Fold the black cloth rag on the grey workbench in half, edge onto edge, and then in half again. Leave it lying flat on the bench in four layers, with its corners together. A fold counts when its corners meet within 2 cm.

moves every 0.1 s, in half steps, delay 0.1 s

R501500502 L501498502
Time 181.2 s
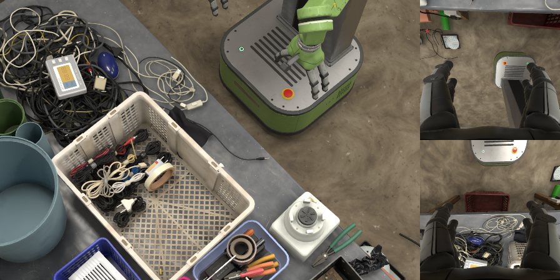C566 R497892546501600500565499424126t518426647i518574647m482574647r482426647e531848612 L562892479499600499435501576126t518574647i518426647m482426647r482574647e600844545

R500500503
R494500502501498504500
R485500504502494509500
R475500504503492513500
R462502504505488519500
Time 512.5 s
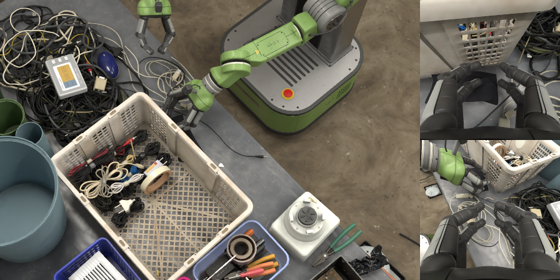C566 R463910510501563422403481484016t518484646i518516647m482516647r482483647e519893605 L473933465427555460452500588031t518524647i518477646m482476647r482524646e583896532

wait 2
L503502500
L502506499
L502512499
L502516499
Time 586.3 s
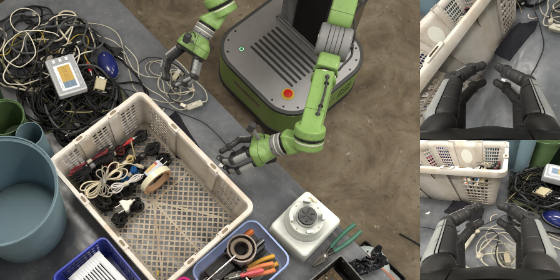C566 R475917489445544429421500561024t518480646i518520647m482520647r482480647e531884608 L512926431416553498524541588012t518514647i518486647m482486646r482514647e587895506

R498498507
hold
hold
hold
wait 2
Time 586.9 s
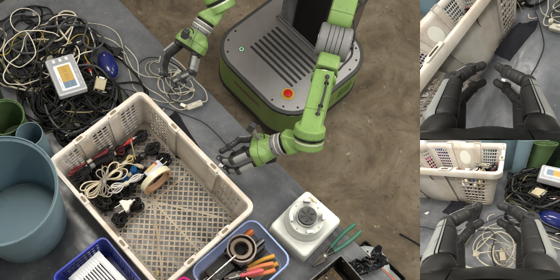C566 R474916491445543429421500561024t518480646i518520647m482520647r482480647e532884609 L512926431416554498524541588012t518514647i518486647m482486646r482514647e587895506

R501500502
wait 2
R500500503i500499500m500499500r500501500
R495500504504498502500
R494500505511494501500t500504499i500494498m500493498r500506498
R486500505520490502500t500502500i500498500m500497500r500502500
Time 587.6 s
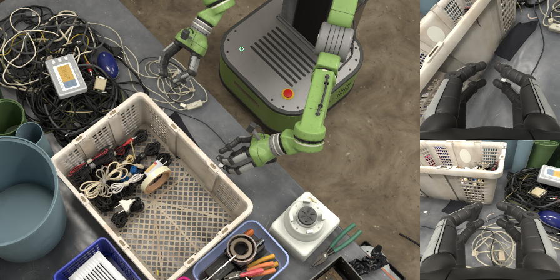C566 R473917491445545429420498561023t518480646i518519647m482520647r482481647e532884609 L512926431416554498524541588012t518514647i518486647m482486646r482514647e587895506

R482500506526488505500i500497499m500497499r500503499
R481502508532486505500t500505499i500492498m500493498r500508498
R481502508534486504500t500501500i500499500m500499500r500501500
R481502508534484504500t500504498i500494498m500493498r500506498e485500471 Le500498500
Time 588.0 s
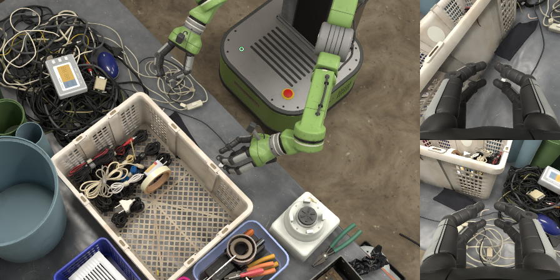C566 R470918492450556435416484551013t518485646i518513645m482514645r482487645e530883606 L512926431416554498524541588012t518514647i518486647m482486646r482514647e587895506

R482504509532484505500t500499501i500504502m500503502r500497502e484502469
R483504508532486505500t500499501e483502468 Le499498498
R483504508532486505500r500496502e481496466
R486500505525490503500e484498469 Le499496498
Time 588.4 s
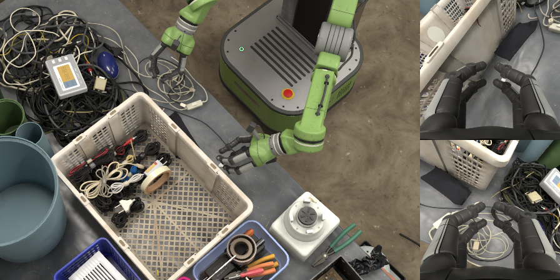C566 R466919494454569444412471537015t518484646i518515646m482515647r482485646e527883600 L512926431416554498524541588012t518514647i518486647m482486646r482514647e587895506

R491500505517494502500m500501500e488496479
R495498504508496501500e493498488
hold
hold
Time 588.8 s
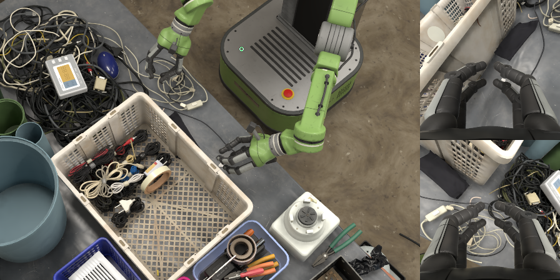C566 R464920494456574450411466529016t518484647i518516647m482516647r482484647e524882596 L512926431416554498524541588012t518514647i518486647m482486646r482514647e587894506

hold
hold
Rt500504502i500499502m500499502r500501502
Rt500527499i500499506m500499506r500501506
Rt500546491i500494508m500494508r500506508
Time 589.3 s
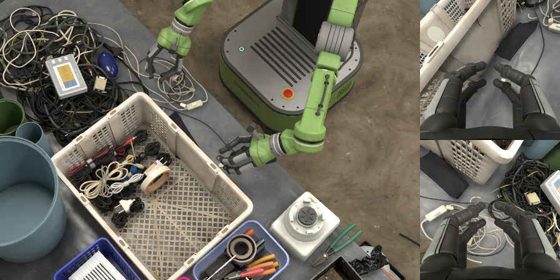C566 R464920494456574449411466529014t518486648i518516648m482516648r482484648e524882596 L512926431416554498524541588012t518514647i518486647m482486646r482514647e587894506

Rt500551482i500498507m500498507r500502507
Rt500533485i500493502m500493502r500507502
Rt500521487i500489499m500495500r500505500
Rt500514491i500485499m500495500
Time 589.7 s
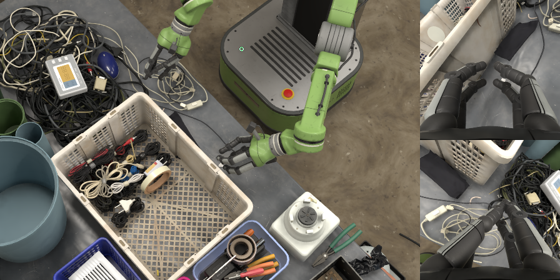C566 R464920494456574449411466529000t518522644i518530657m482513656r482487656e524882596 L512926431416554498524541588012t518514647i518486647m482486646r482514647e587894506

Rt498511493i500482496m500495497r500505497
Rt493500499i500470483m500493486r500507486
Rt486486502i500473465m500494466r500506467
Rt485479503i500479456m500503458r500497458
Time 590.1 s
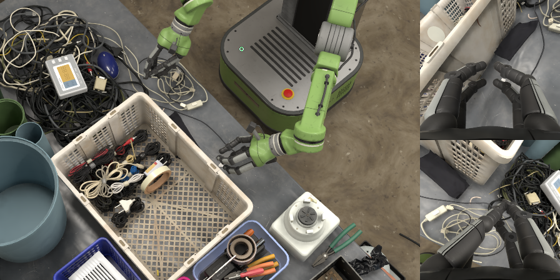C566 R464920494456574449411466529000t515520645i518527654m482506649r482494649e524882596 L512926431416554498524541588012t518514647i518486647m482486646r482514647e587894506

Rt490484502i500485458m500505465r500495465
Rt497493500m500503482r500497482
Rt498496500i500504492m500503496r500498496
Ri500503498m500502497r500498497
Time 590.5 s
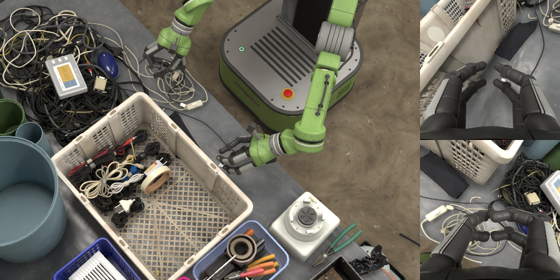C566 R464920494455574449411466529000t502504647i518509609m482509611r482491611e524882596 L512926431416554498524541588012t518514647i518486647m482486646r482514647e587894506

R500500500e499490498 L500498503e498488501
R501502494496504498500e498496494 L494498505
R503506488494508495500 L489500509
R506514478490514490500 L480504513
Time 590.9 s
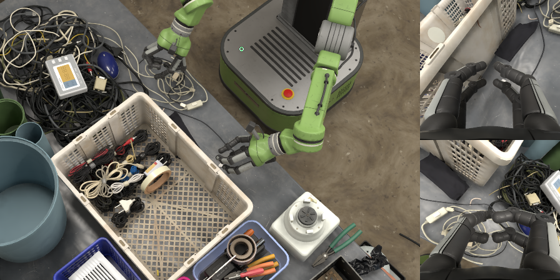C566 R464920493455574449411467531000t501501647i518511608m482511608r482489608e524881595 L511926432416553498524541588012t518514647i518486647m482486646r482514647e587893506

R508514468485520487500 L471500515
R510518464482522483500 L466502519
R509520463482524483500 L468502520
R506518462482524483500 L468502520
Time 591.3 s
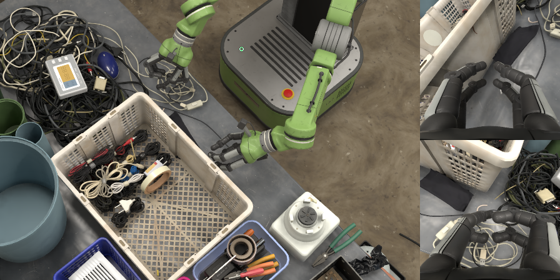C566 R466924486455573448414480546000t501501647i518511608m482511608r482489608e523883591 L505927435416554498524541588012t518514647i518486647m482486646r482514647e586894508

R507520464482522483500 L468504520498498501500
R507518464482522483500 L468504520
R509520465483520485500 L470504520
R507518469486516488500 L475504517500500500500
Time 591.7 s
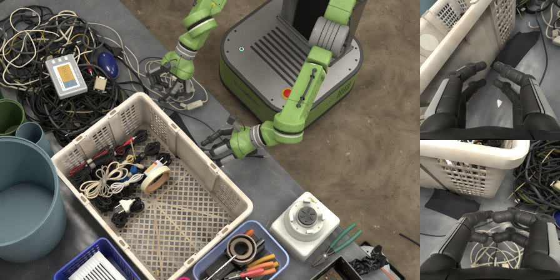C566 R467928478455572447422497562000t501501647i518511608m482511608r482489608e522885585 L498928438415553497523542588012t518514647i518486647m482486646r482514647e584895510

R503518475490512490500 L479508516
R500516477492510493500 L484510515
R500516480495508496500 L487512515
R501516482495506496500 L488512514
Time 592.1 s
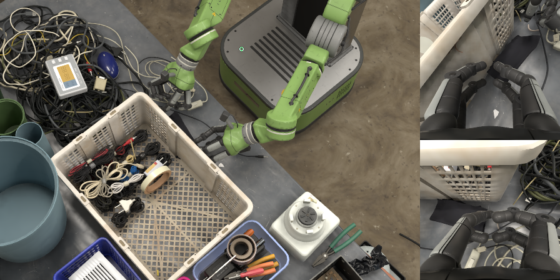C566 R467932472455571446427506569000t501501647i518511608m482511608r482489608e521886580 L494930441416553497523541588012t518514647i518486647m482486646r482514647e583896511

R501516482495506496500 L487510513
R501518482495506496500 L487510513
R501516482495504496500 L487510513
R500512487496504495500 L491508512
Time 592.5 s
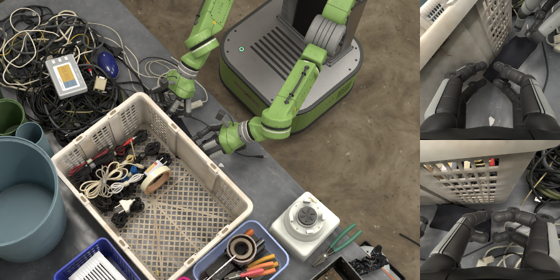C566 R468936468454570446431510572000t501501647i518511608m482511608r482489608e520886576 L491932443415553497523541588012t518514647i518486647m482486646r482514647e582897513

R499508493 L495504509
R500502497499502498500
hold
hold
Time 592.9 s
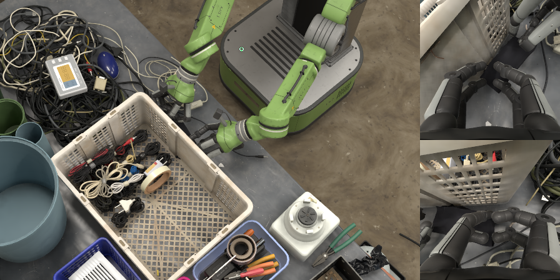C566 R468938466454571446432512573000t501501647i518511608m482511608r482489608e520886573 L490934445416553497523541588012t518514647i518486647m482486646r482514647e582897513

R500498503
hold
R498500504 L498502501
R498504504 L498504501
R498508504 L500506503
R498510507 L501508502
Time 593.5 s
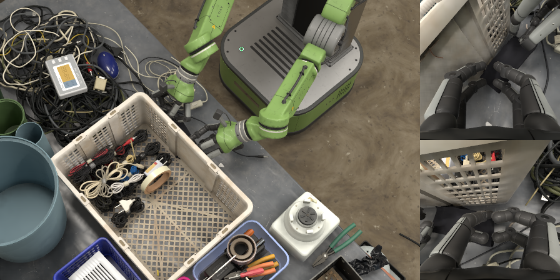C566 R467938466454571446432512573000t501501647i518511608m482511608r482489608e520886573 L490934445415553497523541588012t518514647i518486647m482486646r482514647e582897513

R498508507 L501508502
R499506506 L498504501
L498502501
hold
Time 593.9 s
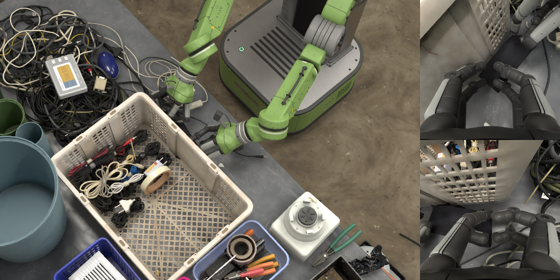C566 R467940467454571446432512573000t501501647i518511608m482511608r482489608e520887574 L490936445415553497523541588012t518514647i518486647m482486646r482514647e582898513

hold
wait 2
L500500503
L500502503
L501502502
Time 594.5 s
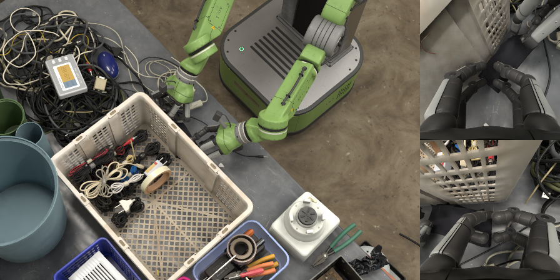C566 R467940467454571446432512573000t501501647i518511608m482511608r482489608e520887574 L490936444415553497523541588012t518514647i518486647m482486646r482514647e582898513

L501502502
hold
L500500503
hold
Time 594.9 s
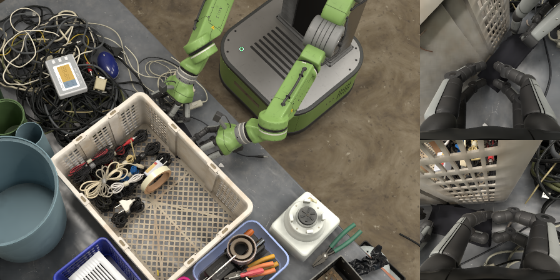C566 R467940467454571446432512573000t501501647i518511608m482511608r482489608e520887574 L490937444415553497523541588012t518514647i518486647m482486646r482514647e582898513

hold
L501500502
R500500503
R500502503
L500502503r500501500
R501502502
hold
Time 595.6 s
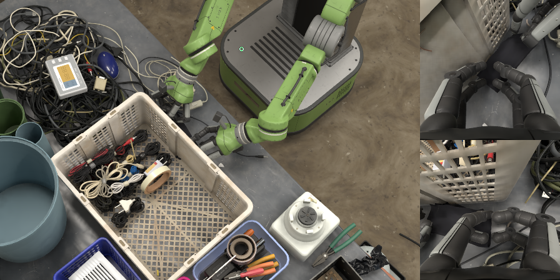C566 R467941467454571446432512573000t501501647i518511608m482511608r482489608e520887574 L490937444415553497523541588012t518514647i518486647m482486646r482513646e582898513

Lr500502501
R498500501 Lr500503501
hold
L501502502
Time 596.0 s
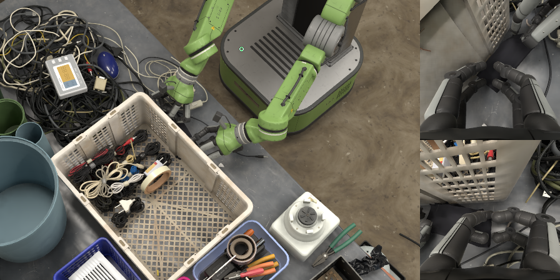C566 R467941467454571446432512573000t501501647i518511608m482511608r482489608e520887574 L490938445415553497523541588012t518514647i518486647m482486646r482512646e582898513

R501496502 Lr500504501
hold
R502500499 Lr500504502
R503502498
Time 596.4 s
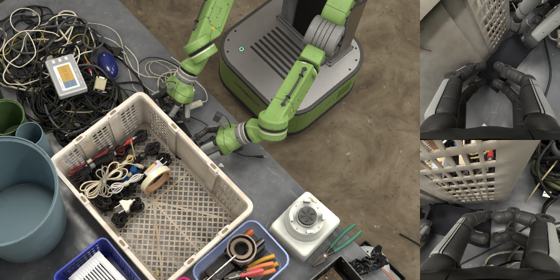C566 R467941467454571446432512573000t501501647i518511608m482511608r482489608e520887574 L490938445415553497523541588012t518514647i518486647m482486646r482513646e582898513

R503502498 Lr500504502
hold
R501502502 Lr500505502
Rt499499500
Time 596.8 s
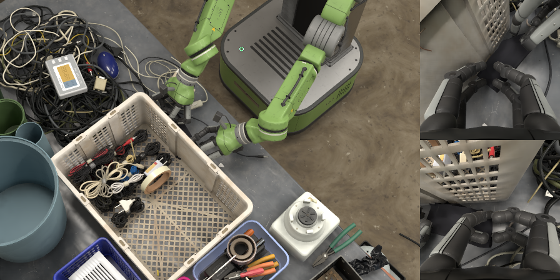C566 R467942466454571446432512573000t501501647i518511608m482511608r482489608e520887573 L490937444415553497523541588012t518514647i518486647m482486646r482513646e582898513

R500504503
Lr500505501
R500504503500500500500
hold
Rt499498500
Lr500506502
hold
R498504501t499495502
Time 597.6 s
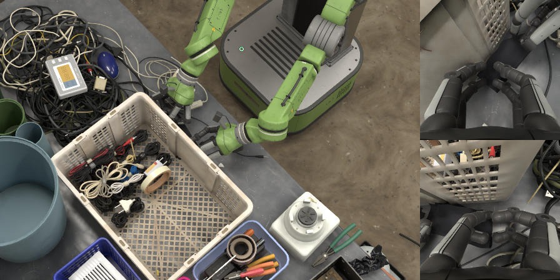C566 R467942466454570445432512572000t500500646i518511608m482511608r482489608e520888573 L490937444415553497523541588012t518514647i518486647m482486646r482513646e582898513

R497502500t499499500
R493502498t499498501 Lr500506502
R492504496t499496502
R492504496t500499500
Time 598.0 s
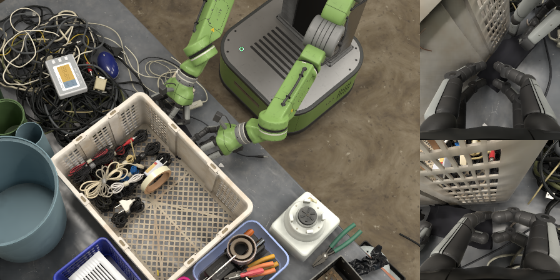C566 R466942466454570445432512572000t499499647i518511608m482511608r482489608e519887573 L490937444415553497523542588012t518514647i518486647m482486646r482513646e582898513

R493504498t501500500
R493504498t501500500 Lr500506502
R493502498t501499500
Rt500497501
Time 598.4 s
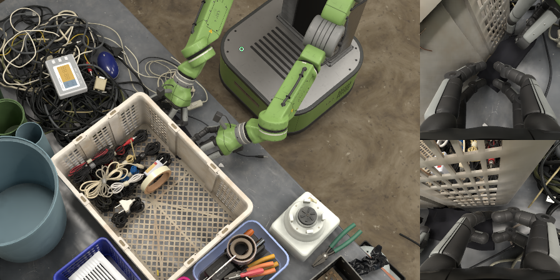C566 R465942465454570446432512572000t500500646i518511608m482511608r482489608e518887571 L490937444415553497523541588012t518514647i518486647m482486646r482514647e582898513

Rt500498500 Lr500507502
Rt500499501 L500502503
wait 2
R501496502 L501498504
R500492503 L501494504
R501482504500498500500 L504488502
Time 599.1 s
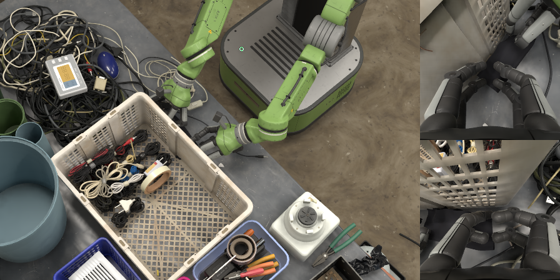C566 R465942465454570446432512573000t501499647i518511608m482511608r482489608e518887571 L490937444415553497523541588012t518514647i518486647m482486646r482515647e582898513

R501474512501496502500t500501500 L512480499502502499500r500503501
R502466526505492506500 L525474493r500499500
R504462538510488510500 L537470489r500495499
R504458545511484511500 L546470487r500495498
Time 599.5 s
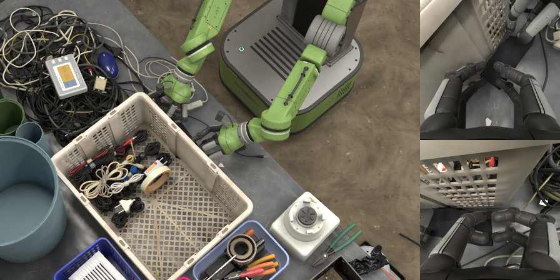C566 R465937467455571445430509571000t500499647i518511608m482511608r482489608e519886574 L493934444416554498524541588012t518514647i518486647m482486646r482519648e582897513

R501460547513482513500 L546472484
R498466550515482513500 L539478485r500498499
R498472550517480515500 L530484487
R495478549517478515500 L523490490
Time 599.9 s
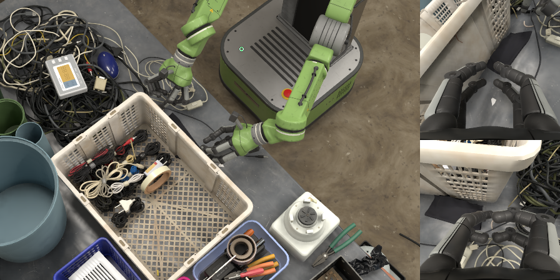C566 R466930476455571446421497562000t500500647i518511608m482511608r482489608e521885582 L502929440416554498524541588012t518514647i518486647m482486646r482515647e585896512

R494480551517478515500 L518492491
R494480551517478515500e506488534 L518492491
R494480548517478515500 L518492491
R493482546515480516500 L518494491
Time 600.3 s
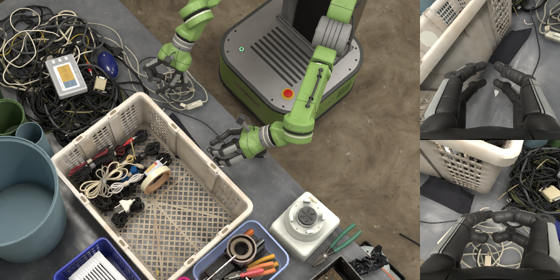C566 R465925486456573448414482547000t500500647i518511608m482511608r482489608e523884590 L506927438416554498524541588012t518514647i518486647m482486646r482514647e586895511

R494486545515480516500e506506528 L517496492
R496486534513484513500e505510519 L512494496
R496490524509490508500e503510510 L509496498
R497494512e500506503 L504496499e500500497
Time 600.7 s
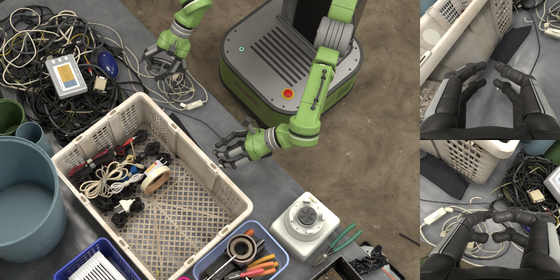C566 R464922495455573449411468532000t500500647i518511608m482511608r482489608e524884596 L509926436416554498524541588012t518514647i518486647m482486647r482514647e587894510

Le499492498
hold
R501500502
hold
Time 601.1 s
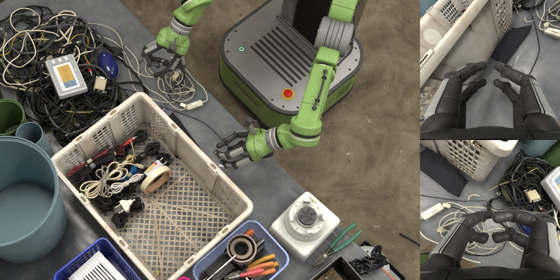C566 R463922496455574449411466530000t500500647i518511608m482511608r482489608e524884597 L510926435416554498524541588012t518514647i518486647m482486646r482514647e587893510

Lt500501500
L496496505500496500500t500506500i500494500m500494500r500505500
L493494511503492500500t500510500i500491500m500491500r500509500
L486494521507484502500m500491500
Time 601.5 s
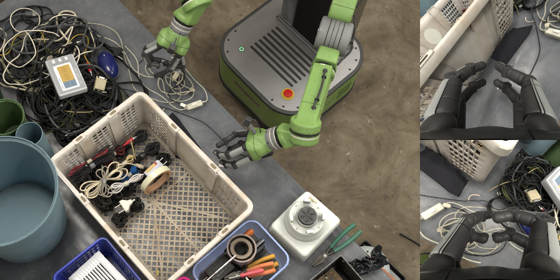C566 R464922496455574450411466530000t500500647i518511608m482511608r482489608e524884597 L509926436416554497523540589017t518517647i518484647m482484647r482516647e587894510

L479494532511476504500
L474492538512470506500
L472490539512468506500
L471490538512468506500
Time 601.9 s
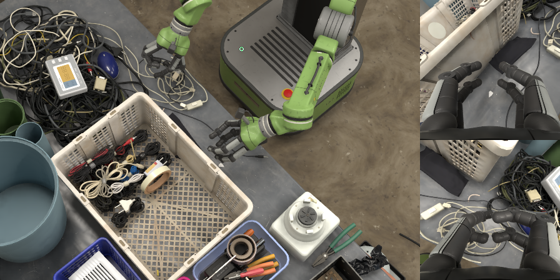C566 R464922496455574450411466530000t500500647i518511608m482511608r482489608e524884597 L505925441416552486505533594031t518524647i518477647m482477647r482523647e589896519

L469490539514468505500
L467494539514468505500
L463498537512468506500
L457502536512468506500
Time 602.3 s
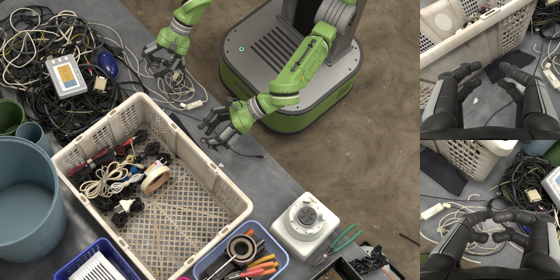C566 R464922496455574450411466530000t500500647i518511608m482511608r482489608e524884597 L498923449419552472482524596031t518524647i518477647m482476647r482523647e591896529

L456504534512468506500
L456504534514468505500
L457504536515468506500
L457504536513468507500
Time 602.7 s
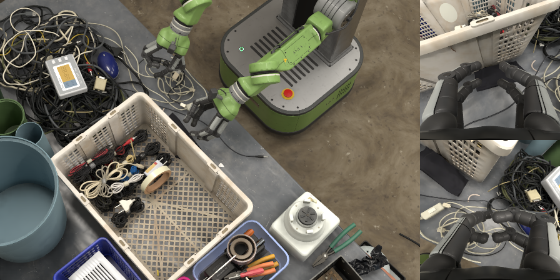C566 R463922496455574450411466530000t500500647i518511608m482511608r482489608e524884597 L489924455425553459460514591031t518524647i518477647m482476647r482523647e591896534

L457506533512468506500
L455508530511472504500
L456514524508478504500
L457522523507484502500
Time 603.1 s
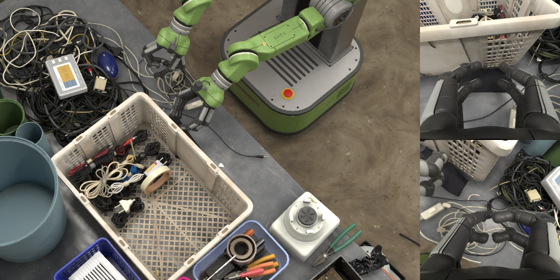C566 R463922496455574449411466530000t500500647i518511608m482511608r482489608e524884597 L480926461433554449442505581031t518524647i518477647m482476647r482523647e588894535

L458524520504488502500
L463528518504490502500
L471526512504494502500
L483520508501496502500
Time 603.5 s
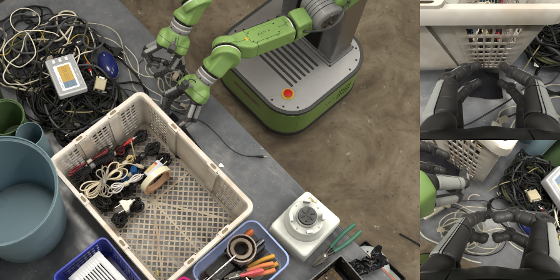C566 R463922496455574450411466530000t500500647i518511608m482511608r482489608e524884597 L472932465437555445435501576031t518524647i518477647m482476647r482523647e581895533

L492514503
L501508502500500500500
L503502500
hold
